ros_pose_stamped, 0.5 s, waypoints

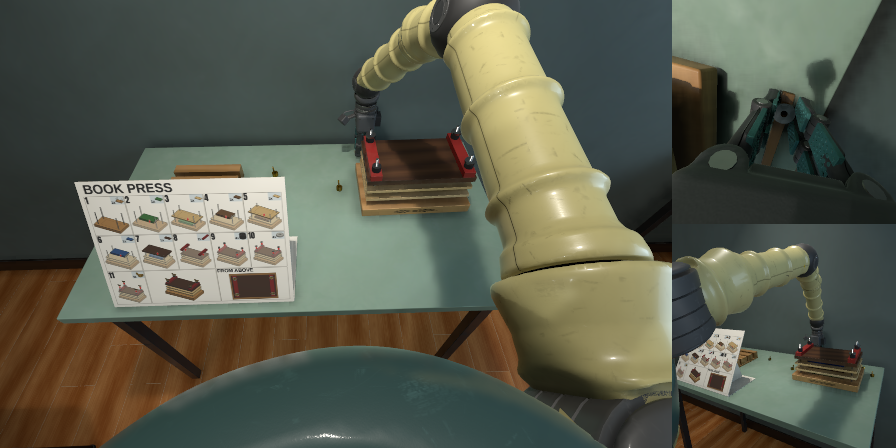R 953 -324 23, 0 0 -100, 98 -22 0, 24. Head -14 52. Camera 124 -19 723, 60 -15 -78, -25 -97 0
pose: {position: {x: 0.9531, y: -0.3243, z: 0.0234}, orientation: {x: -0.780, y: -0.625, z: 0.000, w: 0.001}}
gripper: {position: 0.0237}
head: {pan: -0.251, tilt: 0.902}

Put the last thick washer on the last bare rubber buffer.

pose: {position: {x: 0.9519, y: -0.3234, z: 0.0478}, orientation: {x: -0.780, y: -0.626, z: -0.001, w: -0.001}}
gripper: {position: 0.0000}
